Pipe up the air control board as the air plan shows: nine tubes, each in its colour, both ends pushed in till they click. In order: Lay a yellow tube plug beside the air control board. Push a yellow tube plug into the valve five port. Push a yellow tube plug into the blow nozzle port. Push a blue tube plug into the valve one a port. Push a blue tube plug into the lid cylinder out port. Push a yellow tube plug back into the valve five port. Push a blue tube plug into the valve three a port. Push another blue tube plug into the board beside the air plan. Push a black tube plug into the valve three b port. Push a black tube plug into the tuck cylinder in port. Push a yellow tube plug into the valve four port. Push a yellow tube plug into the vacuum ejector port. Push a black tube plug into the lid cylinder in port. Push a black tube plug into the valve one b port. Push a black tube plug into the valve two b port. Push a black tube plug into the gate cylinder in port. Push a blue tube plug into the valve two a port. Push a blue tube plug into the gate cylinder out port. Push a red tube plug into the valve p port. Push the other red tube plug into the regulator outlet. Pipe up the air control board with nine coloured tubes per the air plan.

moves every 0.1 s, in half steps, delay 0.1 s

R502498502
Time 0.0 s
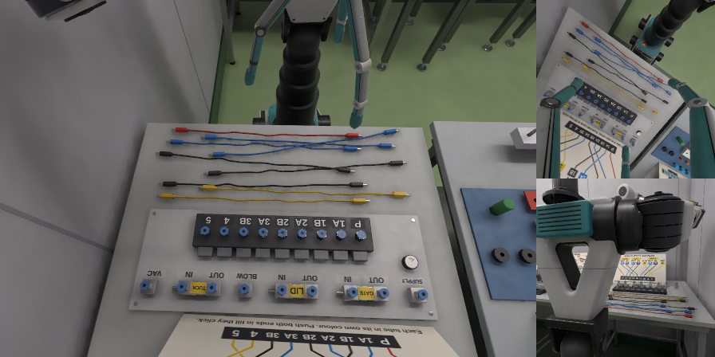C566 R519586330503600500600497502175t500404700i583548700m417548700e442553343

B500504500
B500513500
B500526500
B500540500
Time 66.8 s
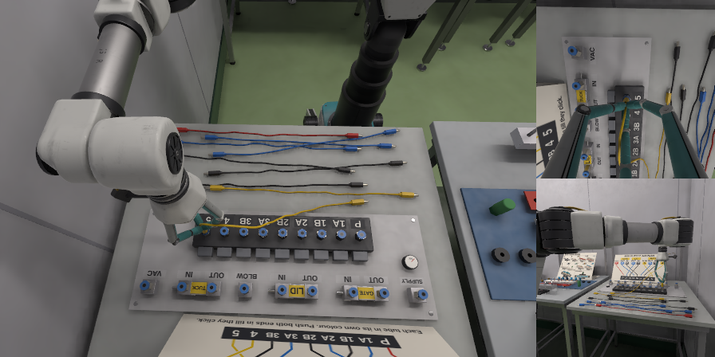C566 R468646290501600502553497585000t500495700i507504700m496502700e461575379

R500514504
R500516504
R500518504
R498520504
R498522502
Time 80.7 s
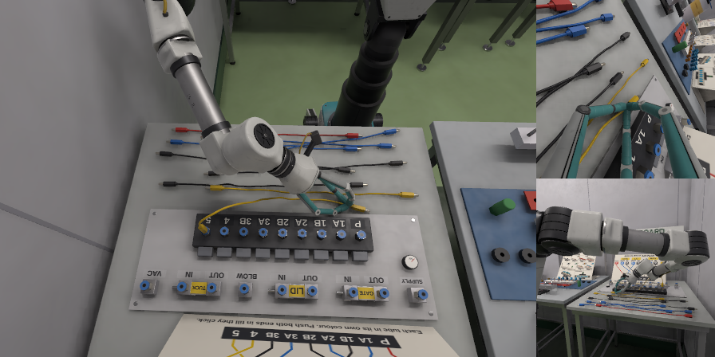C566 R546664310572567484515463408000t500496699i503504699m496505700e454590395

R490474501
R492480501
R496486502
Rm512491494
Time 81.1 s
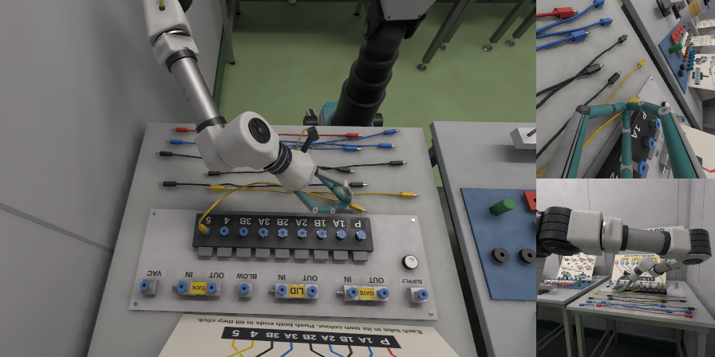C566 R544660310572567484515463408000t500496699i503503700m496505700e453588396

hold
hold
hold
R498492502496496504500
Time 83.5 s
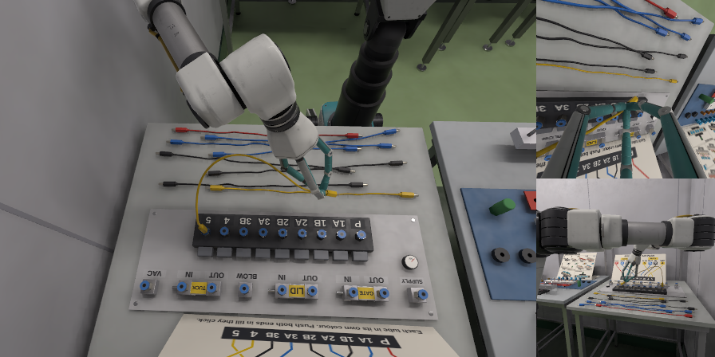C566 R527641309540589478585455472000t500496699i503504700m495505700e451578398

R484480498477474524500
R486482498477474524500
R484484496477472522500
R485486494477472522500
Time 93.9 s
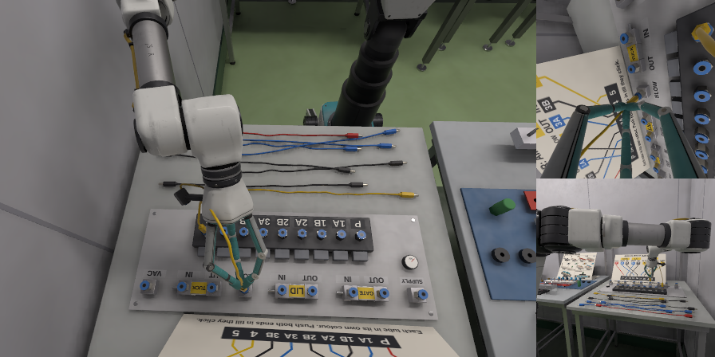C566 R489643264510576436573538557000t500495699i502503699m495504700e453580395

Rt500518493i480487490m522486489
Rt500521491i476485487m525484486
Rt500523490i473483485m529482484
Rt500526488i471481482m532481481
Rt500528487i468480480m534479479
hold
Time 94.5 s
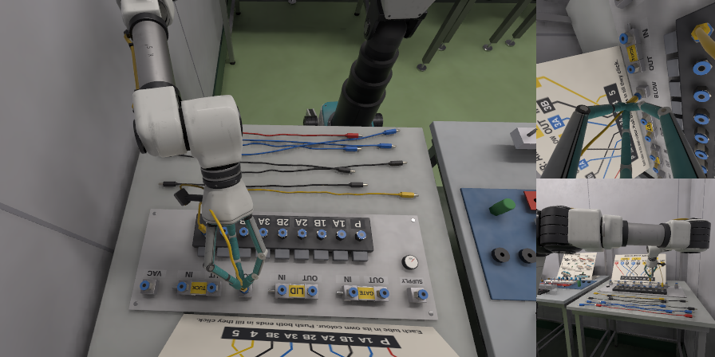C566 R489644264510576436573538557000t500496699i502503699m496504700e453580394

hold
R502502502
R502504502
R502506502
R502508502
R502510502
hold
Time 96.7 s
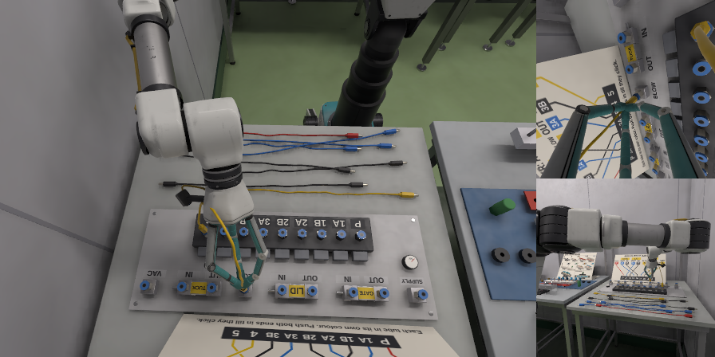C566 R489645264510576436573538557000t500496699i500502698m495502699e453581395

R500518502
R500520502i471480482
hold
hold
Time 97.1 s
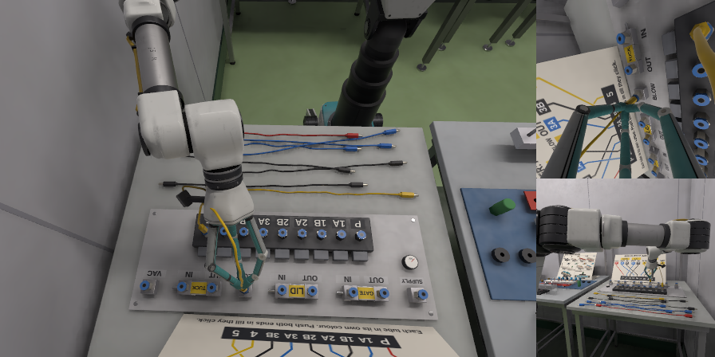C566 R489646264510576436573539557000t500496699i499503698m495502699e453581394

hold
hold
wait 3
R500508502
R500504502
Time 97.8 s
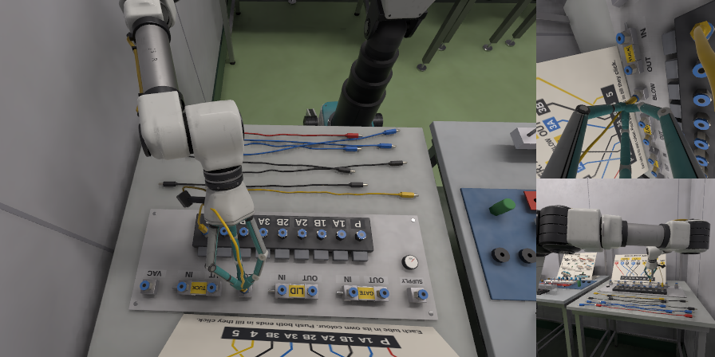C566 R489646264510576436573539557000t500495699i499503698m495502699e453581394

R500500502
R500496504
R502494504
R502492502
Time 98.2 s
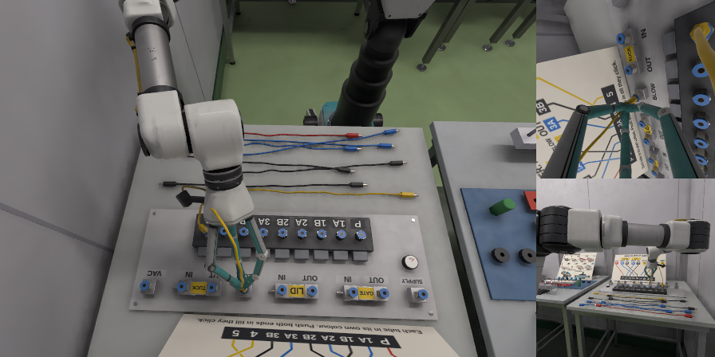C566 R489646264510576436573538557000t500495699i499503698m495502699e453581394

R502488502
R502486500t500525489i474482485m531483483
Rt500517493i484487492m521488490
R502488502t500515494i486489493m519489491
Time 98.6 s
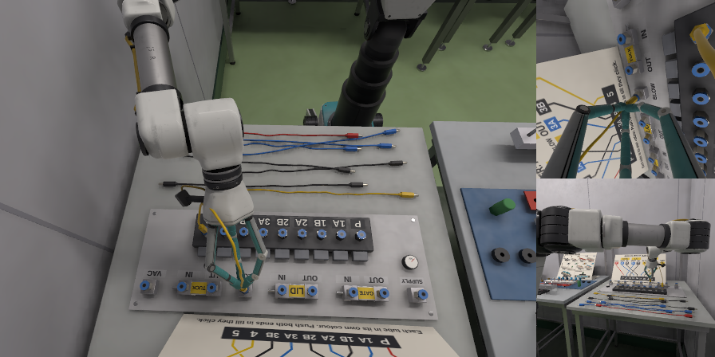C566 R489645264510577437573538557000t500495699i500503698m496503699e453581394

Rt500518493i482487491m522487490
Rt500520491i478485488m525485487
R504492502t500523490i475483485m528483484
R504492502t500525488i472481483m531480482
Rt500527487i469479481m534479479
Ri470479481
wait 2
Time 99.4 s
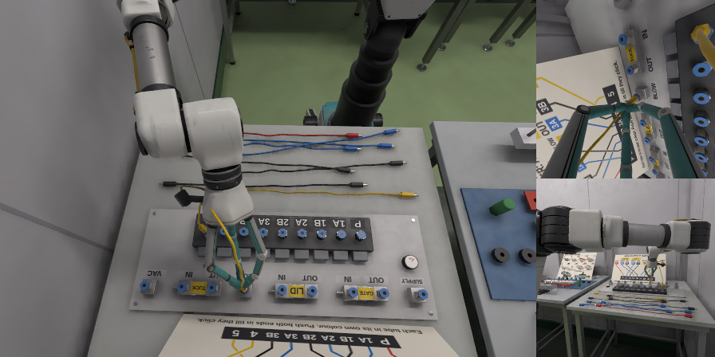C566 R489645264510577437573538557000t500496699i500504698m496504700e453580394

R504496502
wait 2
R502494504
Rt500527487
Rt500521490i477483486m527483484
Rt500502496i497495495m507494493
Rt500484500i516506500m488505499
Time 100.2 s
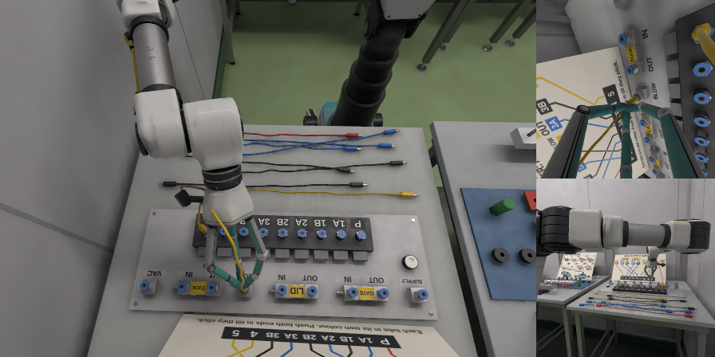C566 R489645264510577437573538557000t500496699i500504698m496504700e453581394

Rt500480501i520509501m483508500
Rt500483502i517509503m481511502
Rm491505502
Rm498501501
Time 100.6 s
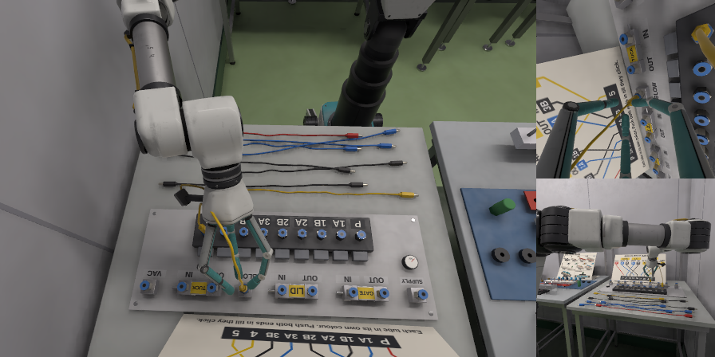C566 R489644264510576436573538557035t500476699i520512699m478513699e453580394

Ri501500500m501499500
R503496506t500501500
R501492512
R497484524
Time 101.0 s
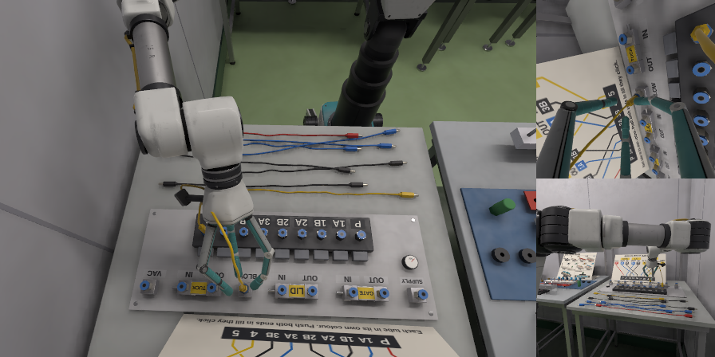C566 R489644264510577436573538557036t500476699i521512699m478512699e453580394

R492476535
R489468543
R489462543
R492466533
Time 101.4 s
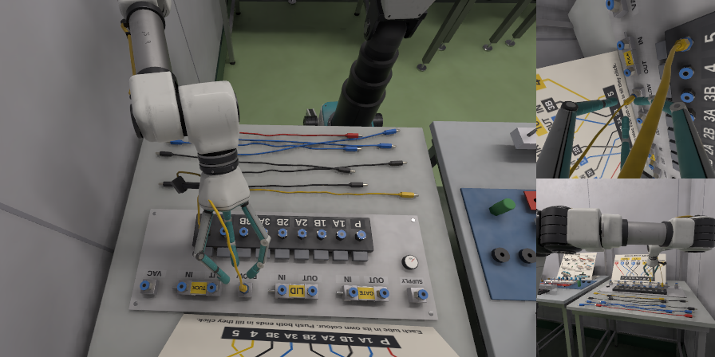C566 R487640270510576436573538557036t500476699i521512699m479512699e451579401

hold
hold
hold
R506484515505498507500m501500500
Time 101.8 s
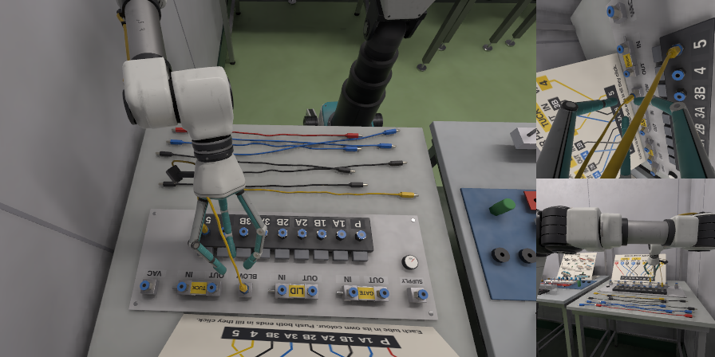C566 R486638272511576436573538557036t500476699i521512699m479512699e450578403

R511480527509494511500
R517470544516488518500t500504499i494496498m506497498
R522462557520486522500t500502500i498499500m502499500
R528452568525482529500t500504499i495497499m505497499
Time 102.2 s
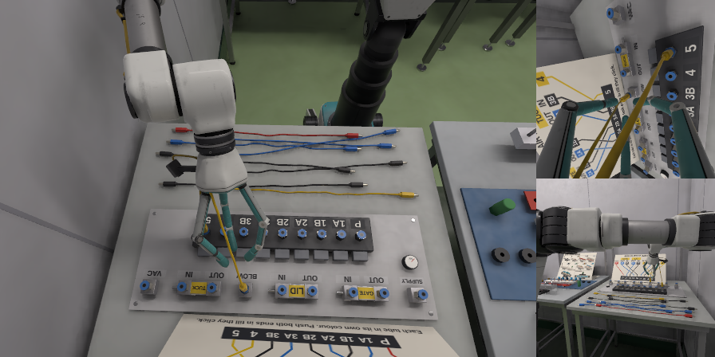C566 R487638276510579439568539562029t500478699i518510698m482511698e449578405

R529454576526480533500t500510498i488493497m512493497
R528468572529478531500t500501500i498499500m501499500
R526478567529478531500t500504500i495497499m505497499
R521480565527478529500t500495502i507504503m493504503
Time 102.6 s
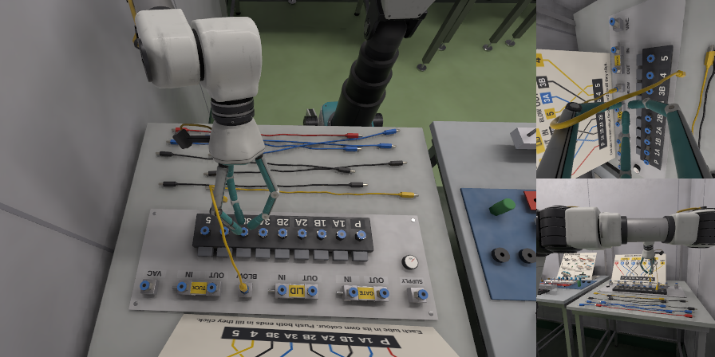C566 R491631290501588453551540576017t500483698i512507698m488507698e450575403

R517482562527478531500t500497501i505503502m496503502
R513488558527478529500t500497501
R512494556527478529500i501501500m499500500
R508500553527480529500
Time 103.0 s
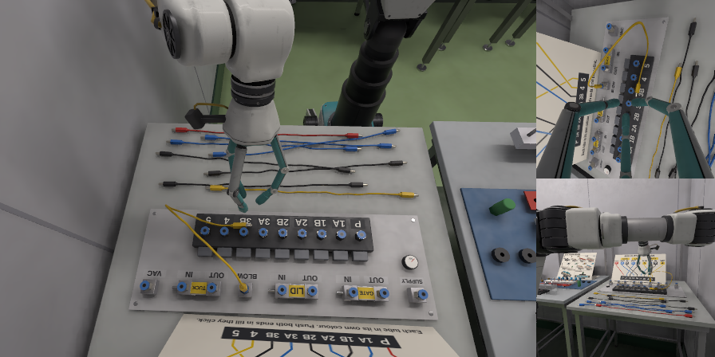C566 R493629300490594466534535587025t500481699i517510700m484510700e451574399

R506502551527478529500i499499500m500499500
R506504549527478529500t500501500e509490475
R506506549525478529500
R506508549525478529500t500505499i494497498m506497498
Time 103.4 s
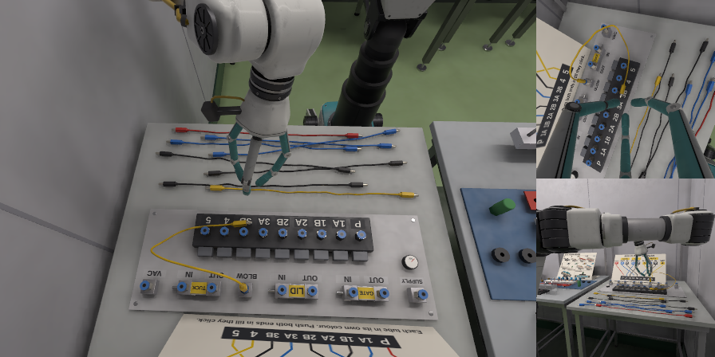C566 R493630309478595478517526595024t500482699i516509700m484509699e453573395

R506510549525478529500t500501500i499500500m501500500
R507514545527478529500
R507516543525478531500t500499501i501500501m499501501
R507516543525478529500i501500500
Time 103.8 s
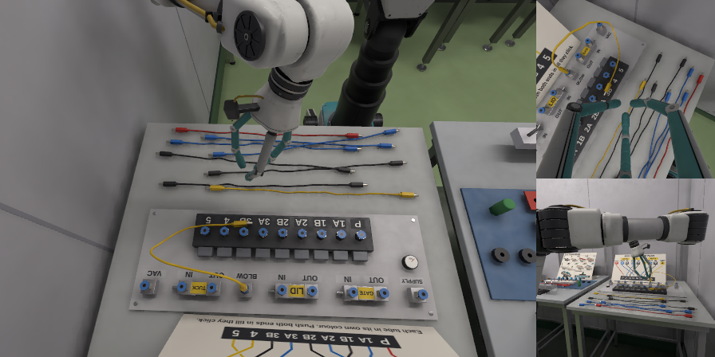C566 R493633317464593487501514599021t500483700i514508699m485508699e455572390

R507518543525478529500i499500500
R507520543527478529500t500501500
R507524543525478529500t500502500i499500500m501499500e516496470
R507528543525478529500t500501500e520488468
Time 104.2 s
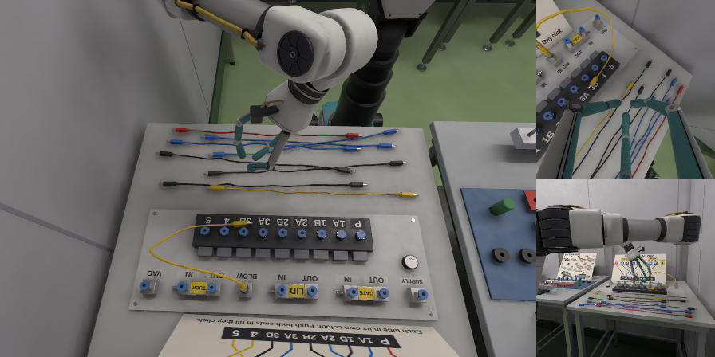C566 R493636325450587495487499599019t500484700i513508699m486508699e458573384

R505530541525476529500t500501500e520482468
R505532541525476529500i500499500e524480465
R505536543525478529500t500501500e527478461
R505536543525478529500i499499500m501500500e533474456
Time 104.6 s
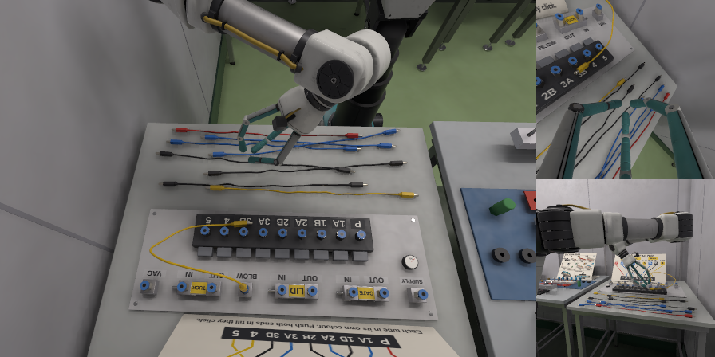C566 R492641331437577498475482595017t500485700i513508699m487507699e462569377

R505538543525478529500e534476454
R501540544523480525500e533484460
R499544544520484522500e526494465
R491556543513490514500e521496476
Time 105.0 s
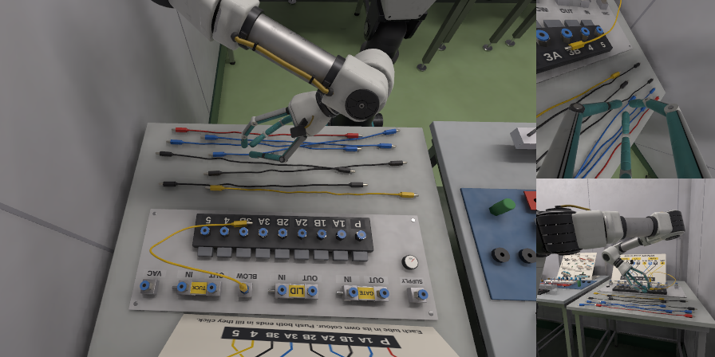C566 R492648339425567500469465588016t500486700i513507699m488507699e468566370

R485564539e509504489
R482560530e498510502
R485548522
R490528515
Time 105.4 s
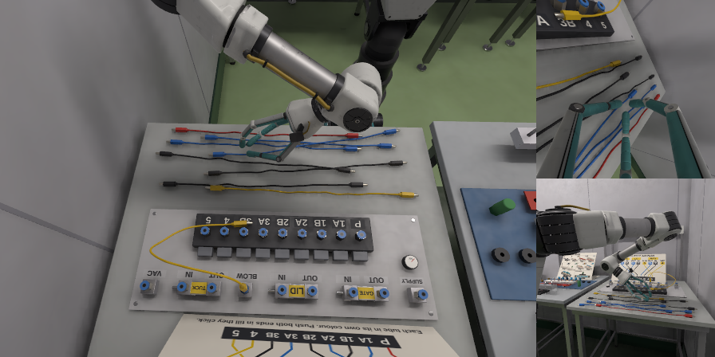C566 R489657343423564500468461586016t500486700i512507699m488507699e470567368

R497512508500500500500
hold
hold
hold
R502498502
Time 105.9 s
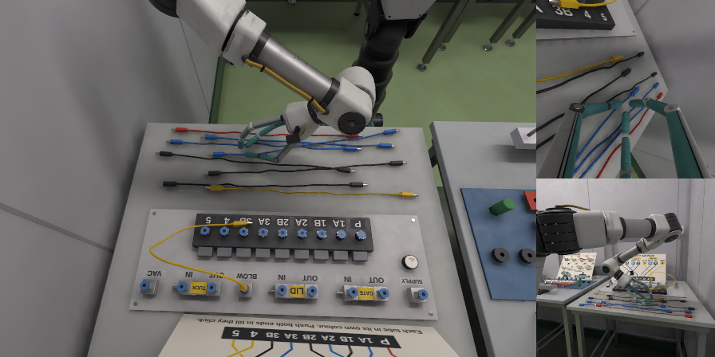C566 R488660344423564500468461586016t500486700i512507699m488507699e469568368

R502502502
R502506502
R502510502
R502512500
R500510502
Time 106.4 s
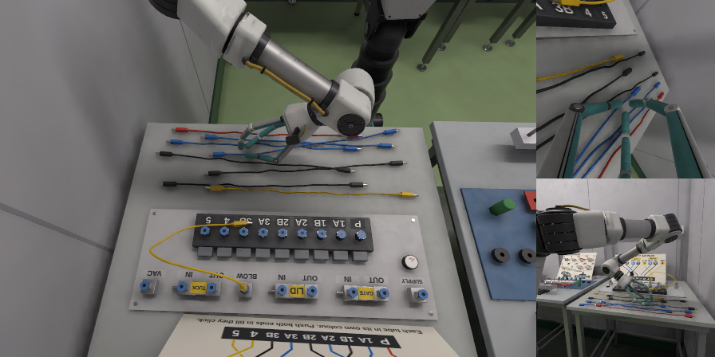C566 R488662344423564500468461586016t500486700i512507699m488507699e470569367

R496508502
R492504503
R488502503
R488500503
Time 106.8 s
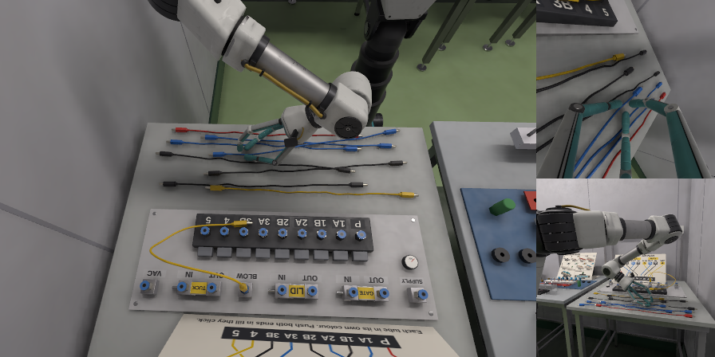C566 R487663344423564500468462586016t500486700i512507699m488507699e469570368

R488498501
R488498501
R488498501
R488498503
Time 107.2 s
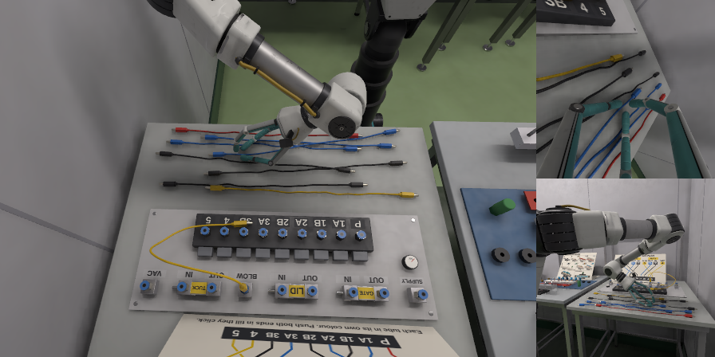C566 R485663344423564500468461586016t500486700i512507699m488507699e468570370

R488496503
R488496503
R488496501
R486498500
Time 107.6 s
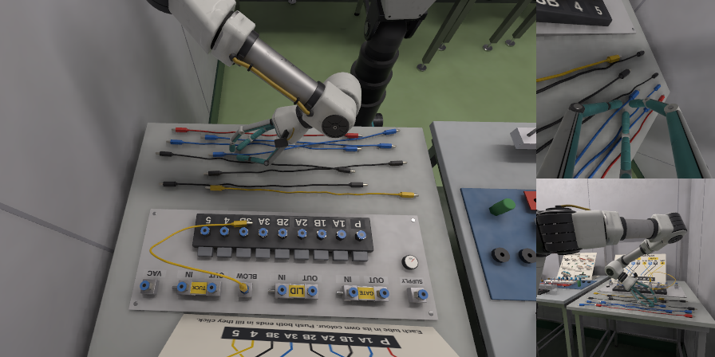C566 R482663344423564500468461586016t500486700i512507699m488507699e466569372

R486498500
R486496502
R488496501
R488496501
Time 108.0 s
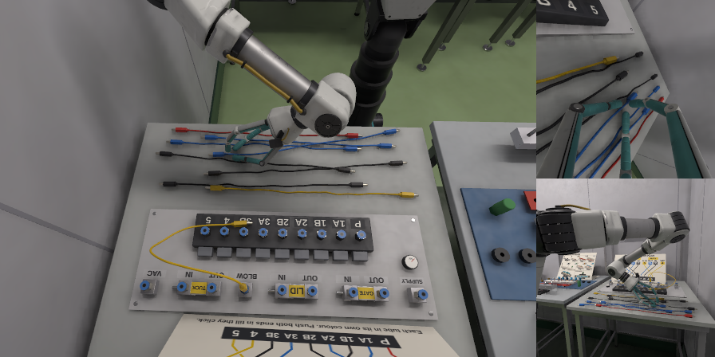C566 R480663344423564500468461586016t500486700i512507699m488507699e464569374

R488498501
R490498503
hold
R500498502
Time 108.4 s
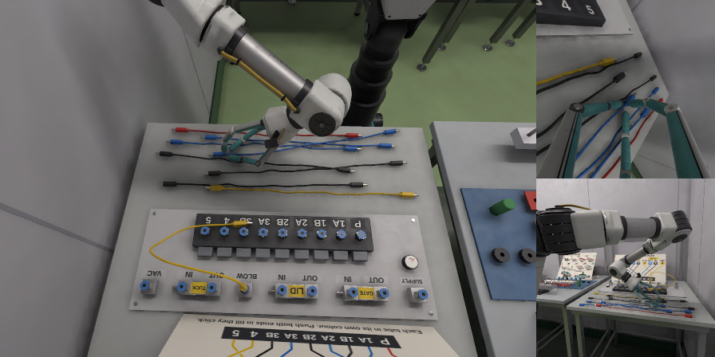C566 R477663344423564500468462586016t500486700i512507699m488507699e463569376

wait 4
R502498504
R501500506
R501502508
R501502506
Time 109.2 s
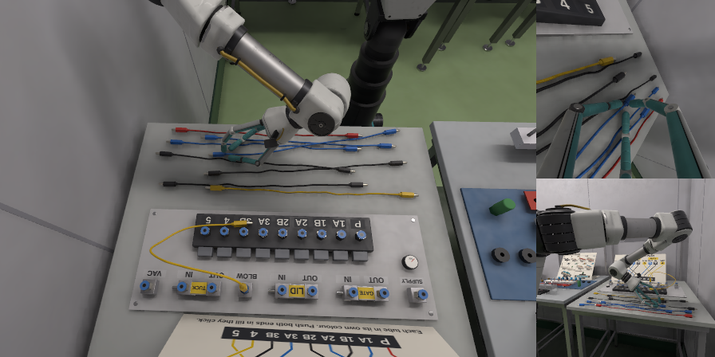C566 R477663344423564500468462586016t500486700i512507699m488507699e463569376

R502502504
R502502502
R502502502
R502502502
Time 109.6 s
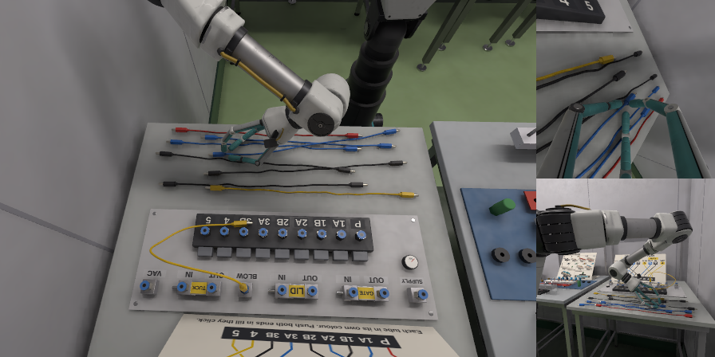C566 R477664345423564500468462586016t500486700i512507699m488507699e463570376

R502504504
R502506504t500499500
R502496502
R502496502
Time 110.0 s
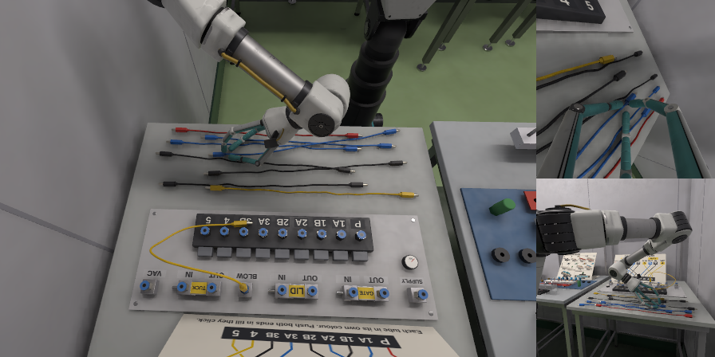C566 R477665345423564500468462587014t500488699i512507699m488508699e463570376

Rt500497501
Rt500497501
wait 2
R502500502
R500502500t500501500i498499500m502498500
R502504500t500504500i496498500m504497500
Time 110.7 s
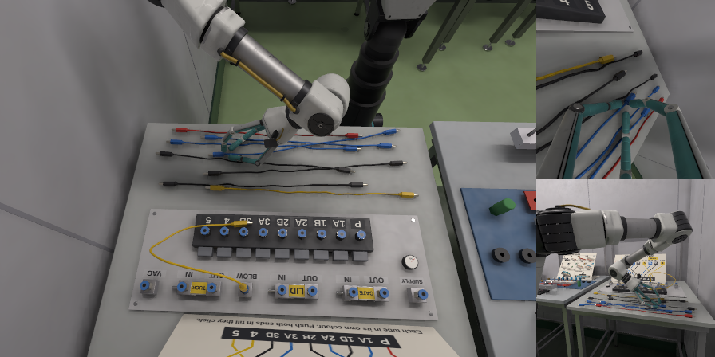C566 R477664345423564500468462586014t500487699i512507699m488507699e463570376

R502506498t500504500i496498500
R502506500t500504500i496498500m504498500
Rt500503500i496498500m504498500
Rt500503501i496498500
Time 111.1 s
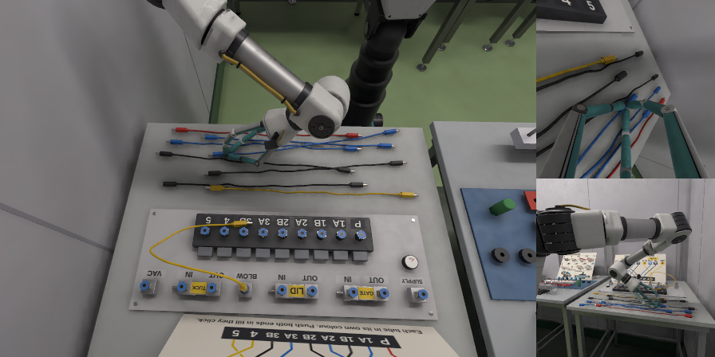C566 R477665344423564500468462587004t500493699i508504699m493505699e463570376

Rt500503501i496498500m504497500
R500502504t500504501i496497500m504496500
Rt500505500i495497500m505495500
Rt500506499i494496499m502497499
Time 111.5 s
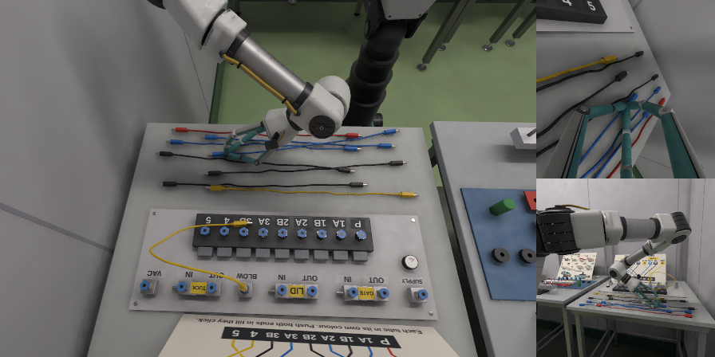C566 R478665344423564500468462587000t500495700i505504701m494506701e463570376

Ri494496497m506494497
Rt500513494i484490492m516488492
Rt500520491i476485487m525483487
Rt500522490i473483485m527482485
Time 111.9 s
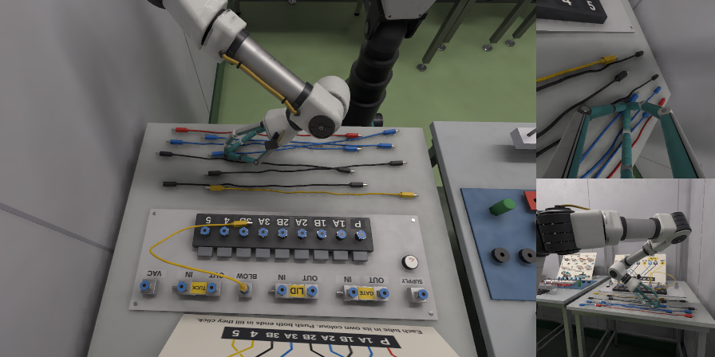C566 R477665344423564500468462587000t500497700i503504700m496505700e463570376

Rm526482486
hold
R502494502
R500486502
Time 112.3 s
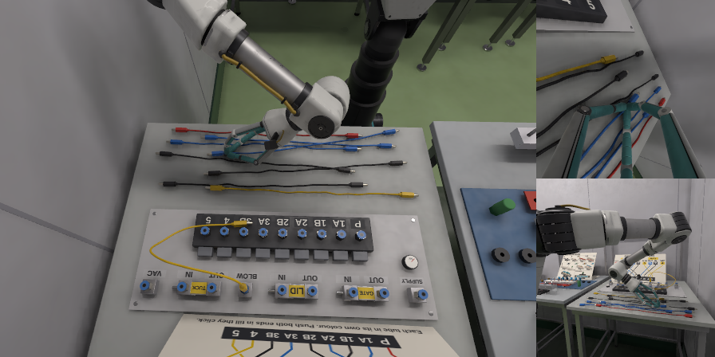C566 R477665344423564500468462586000t500497699i503504700m496505700e463570376

R500478502i474483486
R502474502t500516493i481486490m519486490
R502472502t500511496i488490494m512490494
R504474502
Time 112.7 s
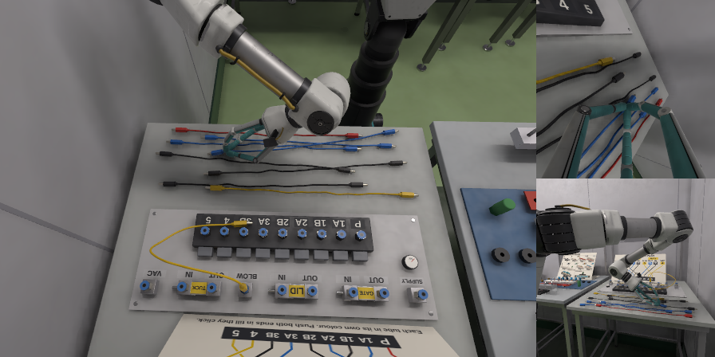C566 R477662344423564500467462586000t500496700i503504700m497505700e462569377

R502474502
R504474502
R504480502
hold
